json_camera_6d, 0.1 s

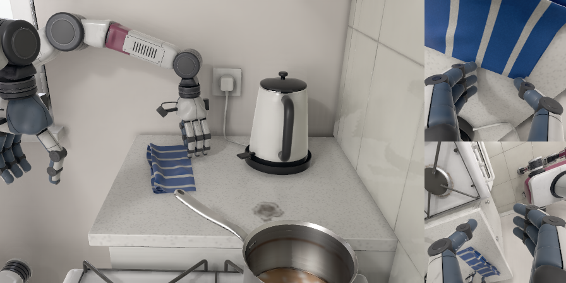R -321 55 730, 0 91 41, -96 -12 27, 60, tips 0 -40 145, 23 38 147, 0 38 147, -23 38 147. L -57 13 1141, 2 93 35, -42 -31 85, 60, tips 0 40 145, 23 -38 147, 0 -38 146, -23 -38 146. Camera 1416, 0 -91 -41
{"right": {"position": [-0.321, 0.055, 0.730], "rotation": [-0.293, 0.396, -0.870, -0.956, -0.123, 0.266], "gripper": 0.060, "thumb": [0.000, -0.040, 0.145], "index": [0.023, 0.038, 0.147], "middle": [0.000, 0.038, 0.147], "ring": [-0.023, 0.038, 0.147]}, "left": {"position": [-0.057, 0.013, 1.141], "rotation": [-0.909, 0.169, -0.382, -0.417, -0.313, 0.853], "gripper": 0.060, "thumb": [0.000, 0.040, 0.145], "index": [0.023, -0.038, 0.147], "middle": [0.000, -0.038, 0.146], "ring": [-0.023, -0.038, 0.146]}}

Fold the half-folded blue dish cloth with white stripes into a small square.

{"right": {"position": [-0.320, 0.055, 0.730], "rotation": [-0.293, 0.396, -0.871, -0.956, -0.123, 0.266], "gripper": 0.060, "thumb": [0.000, -0.039, 0.145], "index": [0.023, 0.038, 0.146], "middle": [0.000, 0.038, 0.147], "ring": [-0.023, 0.038, 0.146]}, "left": {"position": [-0.061, 0.014, 1.145], "rotation": [-0.908, 0.167, -0.383, -0.417, -0.308, 0.855], "gripper": 0.062, "thumb": [0.000, 0.043, 0.145], "index": [0.023, -0.038, 0.147], "middle": [0.000, -0.037, 0.147], "ring": [-0.023, -0.038, 0.147]}}
